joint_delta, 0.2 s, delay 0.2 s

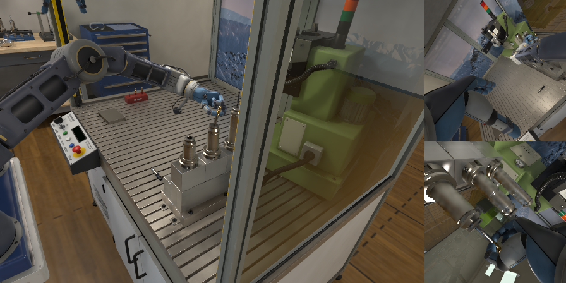R joints -33 64 -24 56 -60 74 27, 842 -93 383, -26 -95 -19, 97 -24 -8, 1, tips 14 28 90, 16 46 92, 6 38 54, -9 36 48. L joints 3 -17 -20 103 10 59 -27, 528 258 638, 0 0 -100, -100 0 0, 81, tips 13 10 103, 18 -89 104, 3 -89 105, -11 -90 102. Torso joints 729. Camera 352 -660 755, 54 65 -54, 80 -60 7

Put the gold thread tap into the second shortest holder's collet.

R466558452497451538556499t501504498i501496498m500500500r500500499
